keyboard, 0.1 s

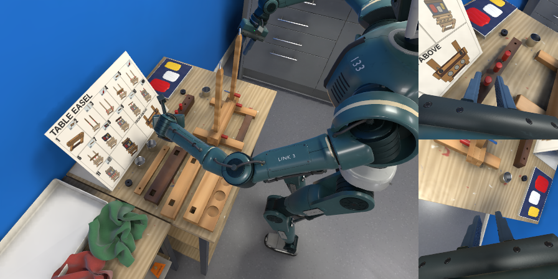R 149 747 985, -39 91 -16, -91 -41 -11, 28. L -135 843 690, -3 69 72, 100 0 4, 28. Base. Camera 921, 1 82 57, 100 -1 0

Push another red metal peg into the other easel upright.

L> f2
